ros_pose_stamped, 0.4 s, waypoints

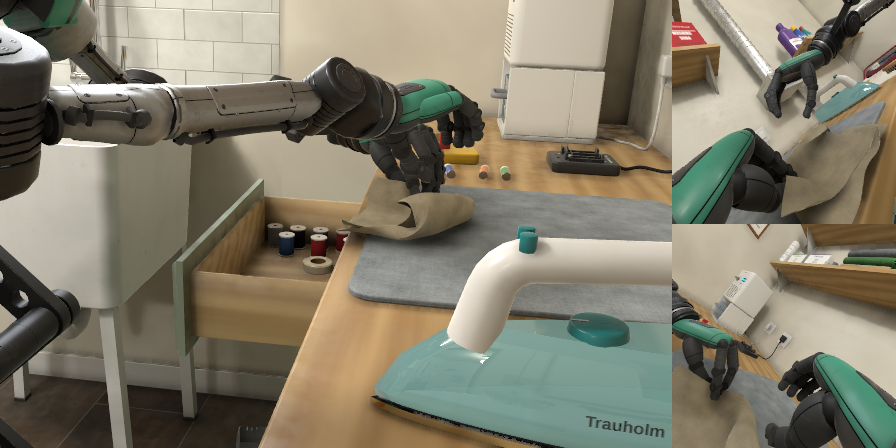R 604 148 286, 38 51 -77, 46 62 63, 42, tips 15 18 124, 21 75 125, 4 75 126, -12 76 121, -27 77 109. L 582 252 211, 48 -53 -70, -46 53 -72, 0, tips 15 -39 125, 23 -50 126, 4 -46 125, -13 -47 122, -28 -49 109. Camera 607 -720 471, -13 94 -31, 99 15 3
right_pose: {position: {x: 0.6038, y: 0.1477, z: 0.2856}, orientation: {x: 0.296, y: 0.894, z: 0.321, w: 0.104}}
right_gripper: {position: 0.0418}
right_thumb: {thumb_x: 0.0148, thumb_y: 0.0183, thumb_z: 0.1245}
right_index: {index_x: 0.0208, index_y: 0.0753, index_z: 0.1255}
right_middle: {middle_x: 0.0036, middle_y: 0.0750, middle_z: 0.1255}
right_ring: {ring_x: -0.0123, ring_y: 0.0756, ring_z: 0.1213}
right_little: {little_x: -0.0275, little_y: 0.0773, little_z: 0.1094}
left_pose: {position: {x: 0.5821, y: 0.2524, z: 0.2109}, orientation: {x: -0.326, y: 0.862, z: -0.361, w: 0.142}}
left_gripper: {position: 0.0000}
left_thumb: {thumb_x: 0.0153, thumb_y: -0.0388, thumb_z: 0.1251}
left_index: {index_x: 0.0234, index_y: -0.0500, index_z: 0.1257}
left_middle: {middle_x: 0.0035, middle_y: -0.0459, middle_z: 0.1251}
left_ring: {ring_x: -0.0126, ring_y: -0.0469, ring_z: 0.1218}
left_little: {little_x: -0.0277, little_y: -0.0493, little_z: 0.1095}

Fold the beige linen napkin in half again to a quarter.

right_pose: {position: {x: 0.6039, y: 0.1478, z: 0.2856}, orientation: {x: 0.296, y: 0.894, z: 0.321, w: 0.104}}
right_thumb: {thumb_x: 0.0149, thumb_y: 0.0177, thumb_z: 0.1244}
right_ring: {ring_x: -0.0123, ring_y: 0.0752, ring_z: 0.1213}
right_little: {little_x: -0.0274, little_y: 0.0774, little_z: 0.1093}
left_pose: {position: {x: 0.5836, y: 0.2483, z: 0.2163}, orientation: {x: -0.326, y: 0.862, z: -0.361, w: 0.142}}
left_gripper: {position: 0.0225}
left_thumb: {thumb_x: 0.0151, thumb_y: -0.0272, thumb_z: 0.1238}
left_index: {index_x: 0.0214, index_y: -0.0684, index_z: 0.1262}
left_middle: {middle_x: 0.0037, middle_y: -0.0642, middle_z: 0.1250}
left_ring: {ring_x: -0.0123, ring_y: -0.0634, ring_z: 0.1216}
left_little: {little_x: -0.0279, little_y: -0.0658, little_z: 0.1094}
